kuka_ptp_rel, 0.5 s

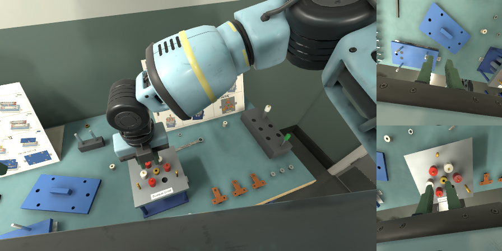R joints 121 -2 -115 99 105 -63 81, 359 67 187, 1 0 -100, 22 -98 0, 25. L joints 129 83 -112 125 94 -90 54, 341 399 251, 0 0 -100, 22 -98 0, 26. Torso joints 493. Base. Head -7 50. Camera 121 -8 612, 63 -8 -77, -12 -99 0

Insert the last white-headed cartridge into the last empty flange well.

R: PTP_REL {A1 1.20, A2 18.13, A3 -4.98, A4 4.39, A5 -2.26, A6 -0.38, A7 -10.17}
L: PTP_REL {A1 0.17, A2 0.27, A3 0.14, A4 0.12, A5 0.03, A6 -0.16, A7 -0.12}
